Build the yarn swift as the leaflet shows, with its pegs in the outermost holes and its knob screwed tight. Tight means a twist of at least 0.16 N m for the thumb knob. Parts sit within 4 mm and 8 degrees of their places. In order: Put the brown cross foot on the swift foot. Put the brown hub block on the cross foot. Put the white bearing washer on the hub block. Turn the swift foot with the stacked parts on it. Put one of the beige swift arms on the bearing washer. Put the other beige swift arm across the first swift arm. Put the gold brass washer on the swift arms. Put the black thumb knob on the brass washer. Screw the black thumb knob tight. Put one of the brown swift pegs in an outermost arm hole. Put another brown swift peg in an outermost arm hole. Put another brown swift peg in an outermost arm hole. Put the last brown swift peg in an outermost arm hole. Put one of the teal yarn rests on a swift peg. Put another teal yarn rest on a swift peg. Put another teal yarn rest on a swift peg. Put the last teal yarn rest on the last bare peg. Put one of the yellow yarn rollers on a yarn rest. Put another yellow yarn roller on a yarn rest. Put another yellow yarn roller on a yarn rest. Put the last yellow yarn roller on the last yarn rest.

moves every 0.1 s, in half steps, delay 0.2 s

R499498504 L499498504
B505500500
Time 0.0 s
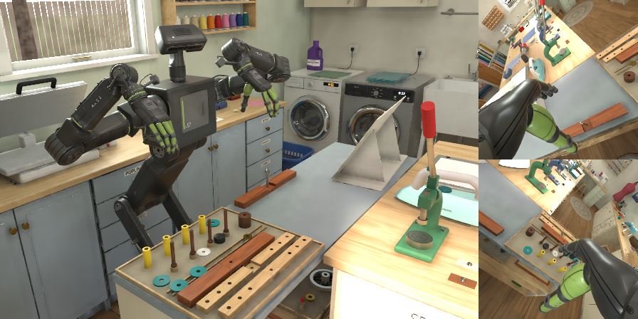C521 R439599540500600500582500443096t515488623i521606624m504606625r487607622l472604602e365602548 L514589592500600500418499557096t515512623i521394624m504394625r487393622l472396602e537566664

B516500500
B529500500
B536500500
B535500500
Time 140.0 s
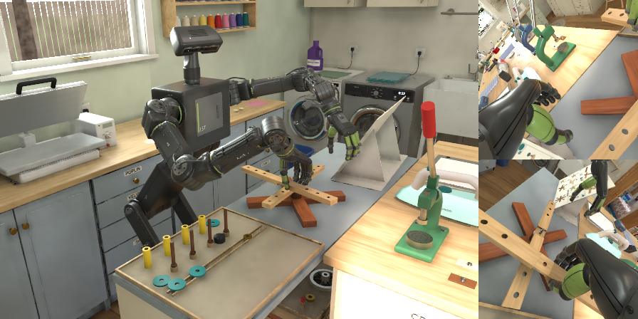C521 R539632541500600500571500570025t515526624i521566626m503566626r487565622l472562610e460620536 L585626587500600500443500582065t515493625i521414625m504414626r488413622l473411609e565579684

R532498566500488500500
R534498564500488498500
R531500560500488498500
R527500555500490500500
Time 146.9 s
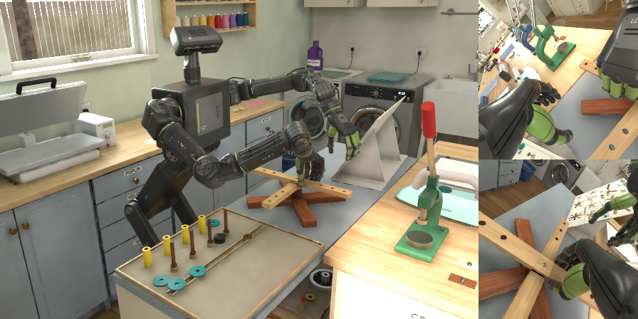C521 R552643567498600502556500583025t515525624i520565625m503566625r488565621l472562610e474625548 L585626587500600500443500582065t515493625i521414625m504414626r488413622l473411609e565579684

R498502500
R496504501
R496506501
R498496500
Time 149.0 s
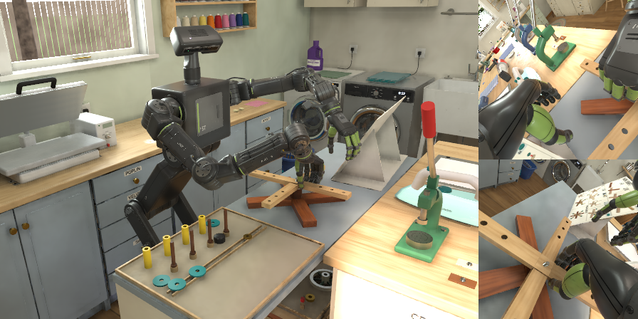C521 R552645566498600500556501583022t515528624i520565625m504565625r488565621l472562610e474626548 L585626587500600500443500582065t515493625i521414625m504414626r488413622l473411609e565579684

R498502500m501485494r500496499l500498500
R498502500t505541479i500472489m501484494l500498500
R498502500
R498498500
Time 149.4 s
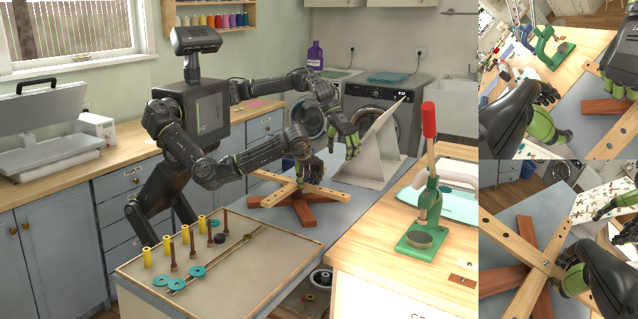C521 R552645566499600500556500583019t516530624i520564626m504564626r488563621l472558610e473626548 L585626587500600500443500582065t515493625i521414625m504414626r488413622l473411609e565579684

hold
hold
hold
hold
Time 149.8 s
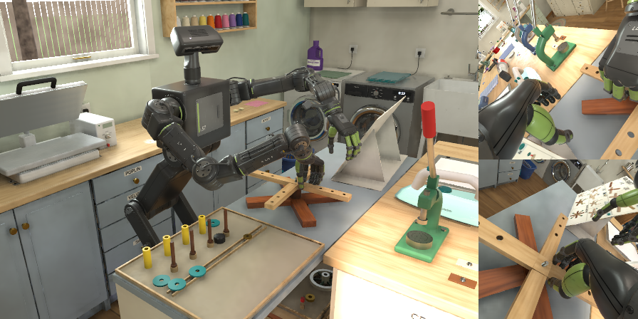C521 R552645566499600500556501583019t517529624i526562626m505564626r487564621l472557610e474626548 L585626587500600500443500582065t515493625i521414625m504414626r488413622l473411609e565579684

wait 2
Rt505543478i493473487r501495498
R496498501t504540482i493473488m500486494r501495499
Rt502519494i496488496m500494497r500498500
Rt500499500i503500500m501501500r500501500
Rt500498500i504502500m501503500r500504500l500503500
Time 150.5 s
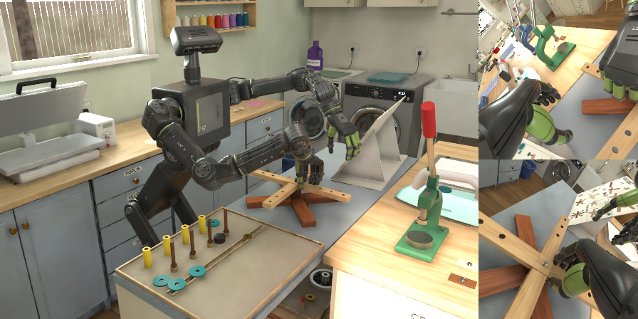C521 R552645566499600500556501583019t517529624i524563626m504563626r488563621l472557610e473626548 L585626587500600500443500582065t515493625i521414625m504414626r488413622l473411609e565579684

Rt500496500i502504500m500506501r500506500l500505500
Rt499490500i500513499m500511500r500512500l500519500
Rt499490500i498515499m499511499r500513500
Rt499493500i497510499r500507500l500511500
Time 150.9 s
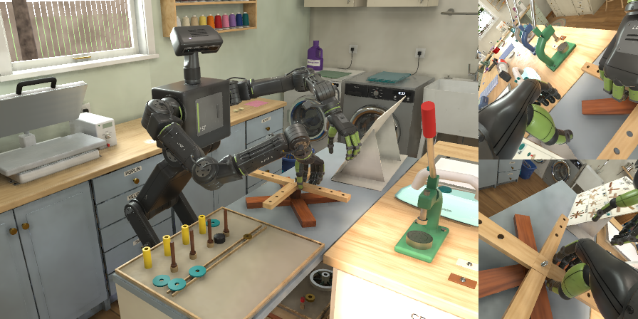C521 R552645566499600500556501583026t517525624i526565626m505567626r488567621l472560610e474626548 L585626587500600500443500582065t515493625i521414625m504414626r488413622l473411609e565579684

Rt499498500i496503500m499503499l501507499
Ri497499500
hold
Ri499499500l500501500
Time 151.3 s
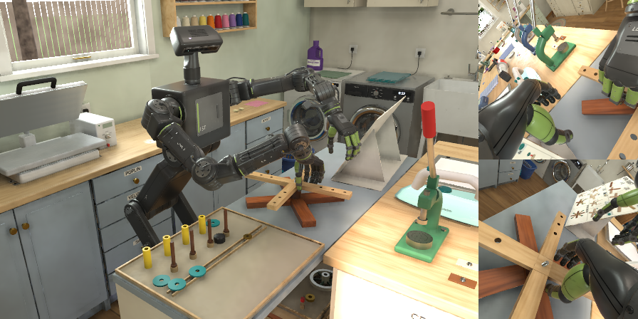C521 R552645566498600500556501583047t516516624i523579625m504578625r488578621l472577610e473626548 L585626587500600500443500582065t515493625i521414625m504414626r488413622l473411609e565579684

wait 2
R498492500
R498484500
R496476503
R496470501500502498500
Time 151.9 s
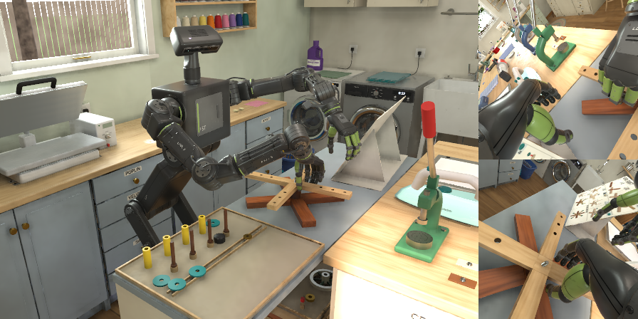C521 R552645566498600500556501583046t515516625i521577626m504578625r488578621l473580609e474626548 L585626587500600500443500582065t515493625i521414625m504414626r488413622l473411609e565579684

R493466497500506498500
R491466491500510498500
R490472489500512500500
R490478489498510500500
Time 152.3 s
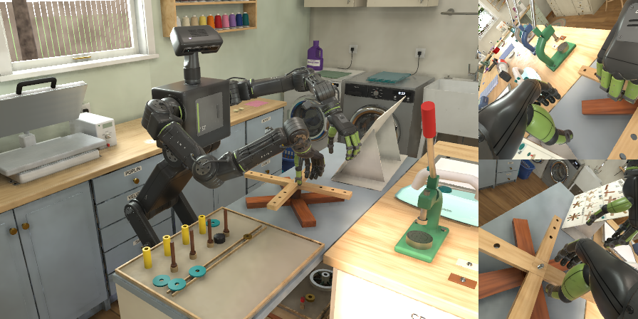C521 R551640566499600500557500582046t515516625i521577626m504578625r488578621l473580609e474624547 L585626587500600500443500582065t515493625i521414625m504414626r488413622l473411609e565579684

R493486493498506500500
R495490497
R496494499500502500500
hold
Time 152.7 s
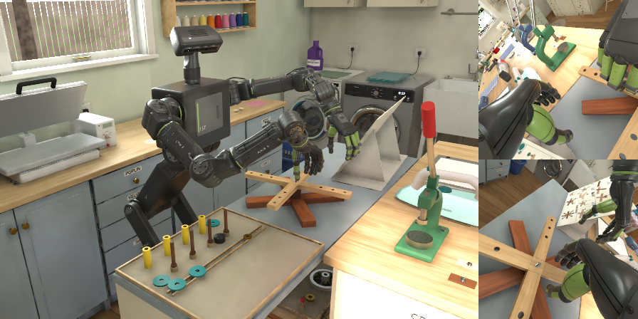C521 R550635564500600499563501577046t515516625i521577626m504578625r488578621l473580609e473622545 L585626587500600500443500582065t515493625i521414625m504414626r488413622l473411609e565579684

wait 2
Rt500499500i500501500m500499500
Rt499494501i498508501m500491497r500494498l500498500
Rt499484501i496518501m501474480r500478488l502484497
Rt500476499i495524498m502468460r502463465l506464482
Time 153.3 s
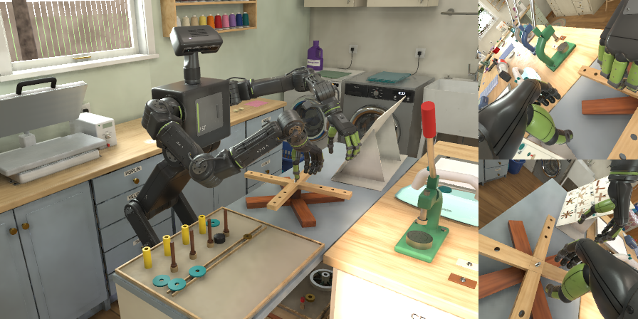C521 R549634563499600499564501577046t515516625i521578626m504577625r488578621l473580609e472622545 L585626587500600500443500582065t515493625i521414625m504414626r488413622l473411609e565579684

Rt501479498i496519497m502480460r502470456l506462460
Rm501493472r502487461l503478457
Rl501496471
Rm500499494l500501489
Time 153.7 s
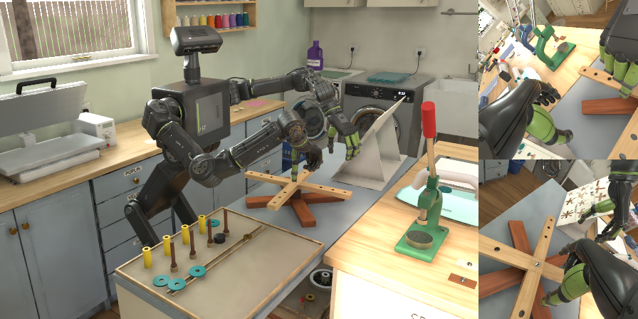C521 R549634563499600499564501577065t515493624i516602625m506545588r489541588l478543590e472622545 L585626587500600500443500582065t515493625i521414625m504414626r488413622l473411609e565579684

Rr500501497l500501497
R496498499t500515501i500489502l500500498
R495498497500504498500t500516501r500500499
R491498493500510498500t500514501i500486501
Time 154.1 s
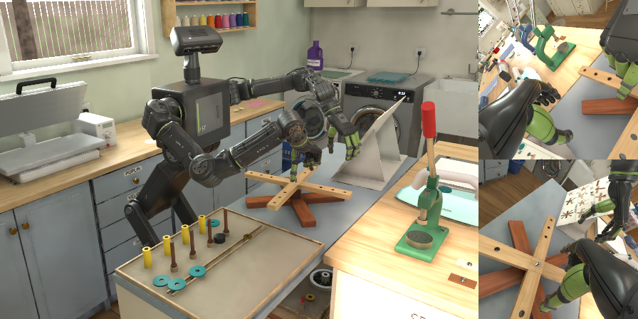C521 R549634563499600499564501577071t516488623i515606624m506544574r490540567l478539561e472622545 L585626587500600500443500582065t515493625i521414625m504414626r488413622l473411609e565579684

R486498490500516500500t499511500i499489500
R483498484500520500500t499513500i499490500
R481498479500526500500t500512500i500490500
R476498477502530500500t500509500i500490500
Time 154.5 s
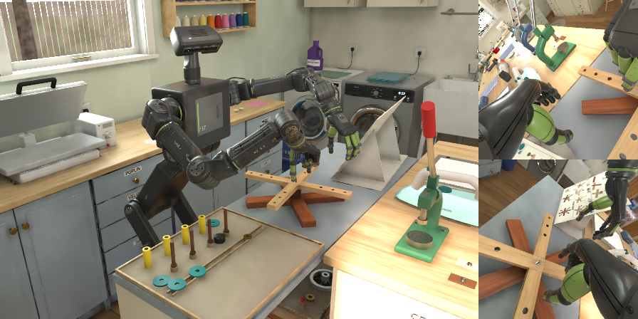C521 R548634562500600499569501572045t515506625i515589626m506544574r490540566l478539559e470624543 L585626587500600500443500582065t515493625i521414625m504414626r488413622l473411609e565579684

R474498476500532500500t500502500i500491500
R474498474500532500500t500502500
R474498474500532500500t500502499i500495499
R474498474500532500500t501513497i502486497m500500498r500501498l501501498
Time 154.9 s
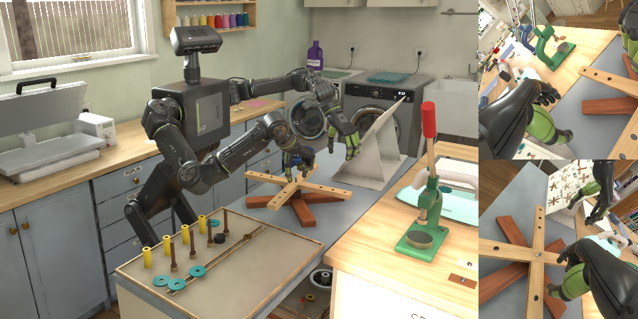C521 R543634556500600500583500555027t515518625i515577626m506544574r490540566l478539559e463627540 L585626587500600500443500582065t515493625i521414625m504414626r488413622l473411609e565579684

R476498473500532500500t500501500i500499500m500500501r500501500l501500500
R476496473500532500500i500504501m500500501r500500501
R476498475500532500500i499507501l500500501
R476498475500534500500
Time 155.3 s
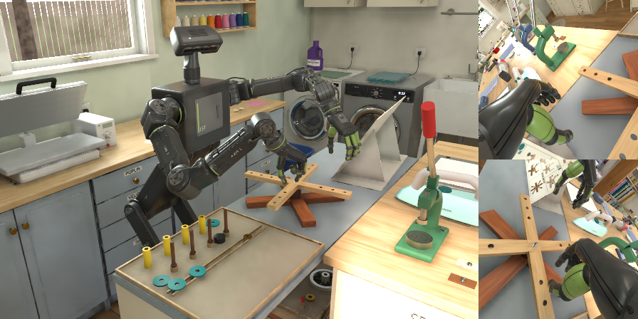C521 R538634550500600500595500533015t515525623i516567624m506543573r490541565l479539558e455629537 L585626587500600500443500582065t515493625i521414625m504414626r488413622l473411609e565579684

R476498473500534500500t500499500
R476498473500532500500
R474500476500532500500
R474498476500532500500
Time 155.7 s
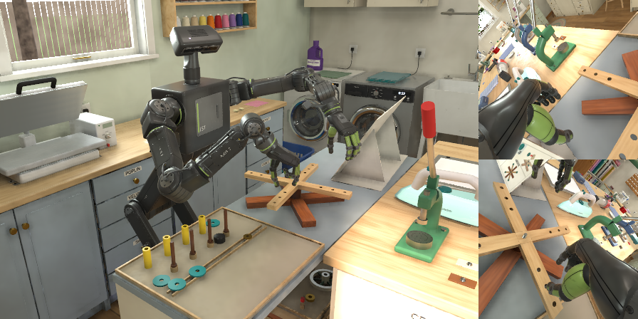C521 R533634544500600500600500507023t515520624i515574625m506543574r490540566l479539559e449630535 L585626587500600500443500582065t515493625i521414625m504414626r488413622l473411609e565579684

R476498473498532500500
R476500475500532500500
R474500474500532500500
R471502472500530502500
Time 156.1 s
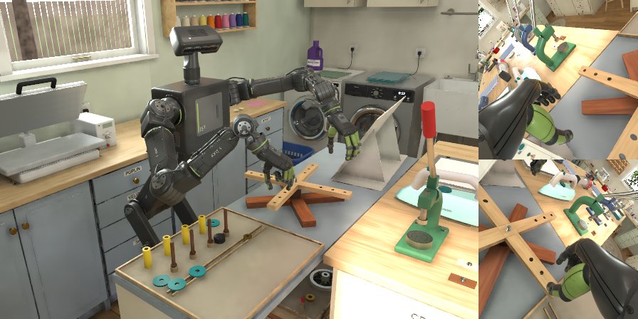C521 R528634538501600500598499482024t515520624i515574625m506543574r490540566l479539559e443631534 L585626587500600500443500582065t515493625i521414625m504414626r488413622l473411609e565580684

R469504466500528502500
R462504461500524500500
R455508458498522500500
R453512455498520500500
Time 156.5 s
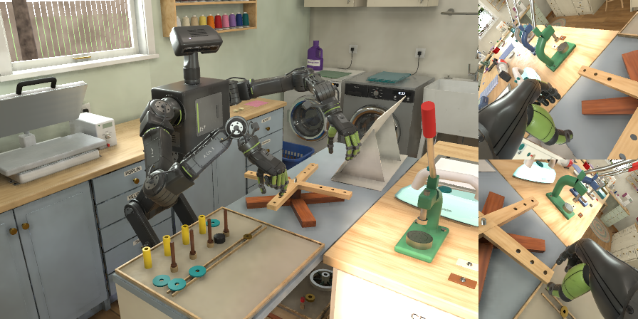C521 R522635531500600501592500460024t515520624i515574625m506543574r490540566l479539559e438631533 L585626587500600500443500582065t515493625i521414625m504414626r488413622l473411609e565580684

R452512451500518500500
R452512451500518500500
R454514450500518500500
R461524459500514500500
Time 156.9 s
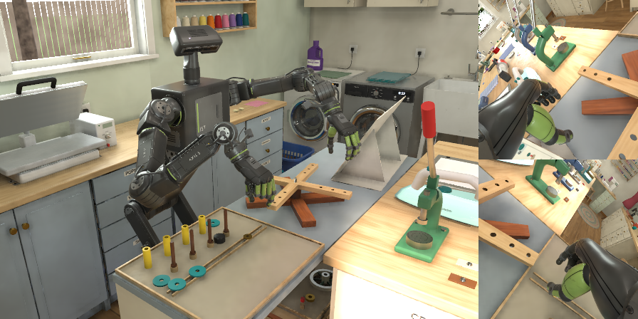C521 R511638520500600500584500446024t515520624i515574625m506543574r490540566l479539559e427631532 L585626587500600500443500582065t515493625i521414625m504414626r488413622l473411609e565580684

R472538474500510500500
R484546486
R493544497498502500500
R498532500
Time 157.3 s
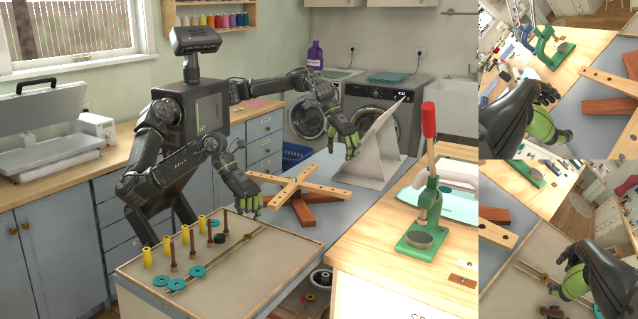C521 R503644511501600501578500437024t515520624i515574625m506543574r490540566l479539559e417632533 L585626587500600500443500582065t515493625i521414625m504414626r488413622l473411609e565580684

R501518504
R501508504
hold
hold
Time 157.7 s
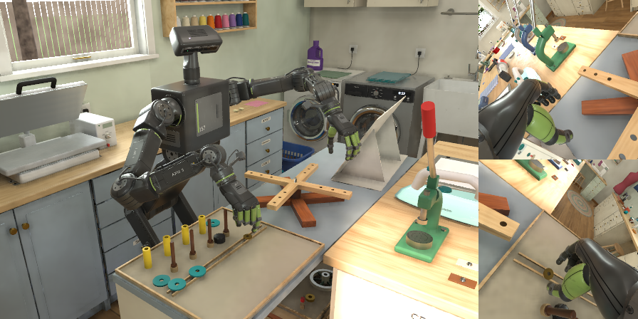C521 R502652510501600500577500436024t515520624i515574625m506543574r490540566l479539559e414634535 L585626587500600500443500582065t515493625i521414625m504414626r488413622l473411609e565580684

R498498502
hold
R500498502
hold
R502502502
R502506502500500502500
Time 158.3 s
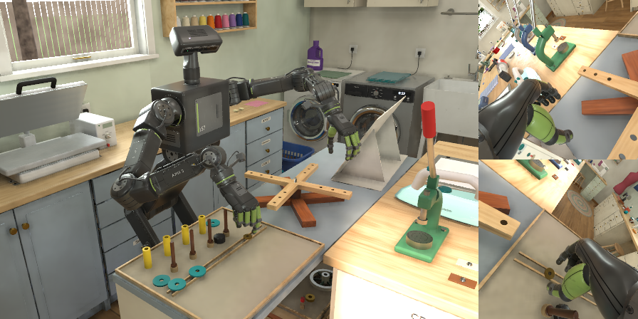C521 R502653510500600500577500436024t515520624i515574625m506543574r490540566l479539559e414635535 L585626587500600500443500582065t515493625i521414625m504414626r488413622l473411609e565580684

R500508502500498502500
R500506502
R500508502
R501508504
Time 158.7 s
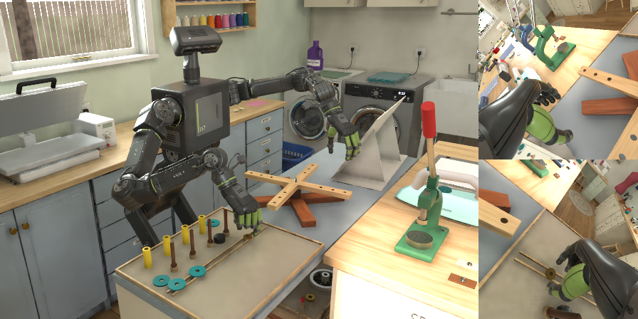C521 R503654510500600500577500437024t515520624i515574625m506543574r490540566l479539559e414635535 L585626587500600500443500582065t515493625i521414625m504414626r488413622l473411609e565580684

R501508504
R500508502
R500508500
R500508500
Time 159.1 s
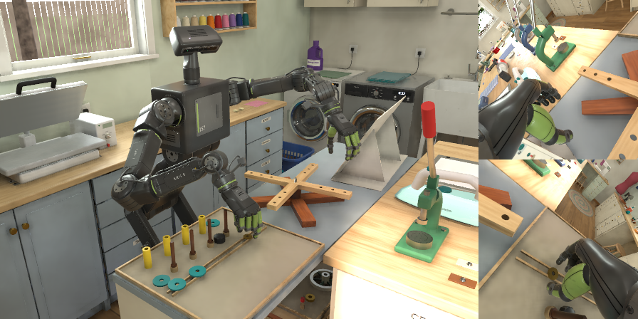C521 R503657510500600500578500437024t515520624i515574625m506543574r490540566l479539559e414636536 L585626587500600500443500582065t515493625i521414625m504414626r488413622l473411609e565580684

R500504502
R498502502
hold
hold
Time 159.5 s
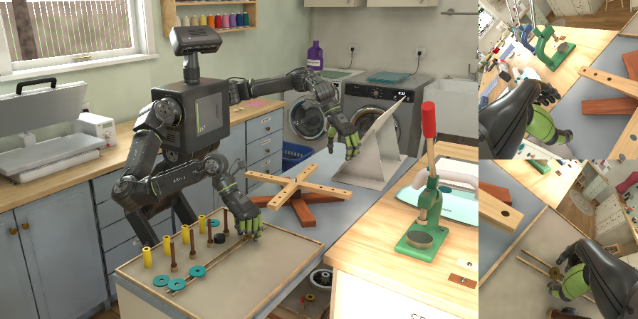C521 R503659510500600500578500437024t515520624i515574625m506543574r490540566l479539559e414637536 L585626587500600500443500582065t515493625i521414625m504414626r488413622l473411609e565580684

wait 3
R501496504
hold
R501498504
hold
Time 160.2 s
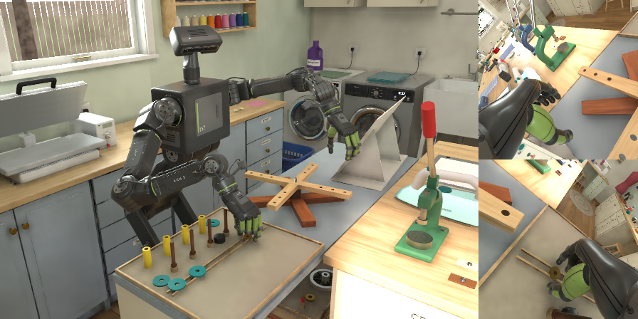C521 R503659510500600500578500437024t515520624i515574625m506543574r490540566l479539559e413637536 L585626587500600500443500582065t515493625i521414625m504414626r488413622l473411609e565580684

hold
Rt500504500i500497500
Rt500505500i500495500
Rt500505500
Rt500504500i500495500
Rt500504500i500495500
